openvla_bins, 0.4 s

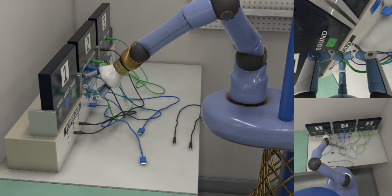R -208 -13 1631, -74 58 35, 67 70 26, 7, tips 0 -10 129, 11 4 132, -12 4 131. Base. Camera 1645, 1 -91 -42

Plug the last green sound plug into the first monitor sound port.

118 127 128 128 128 128 0 128 127 129 128 128 128 127 129 129 128 128 128
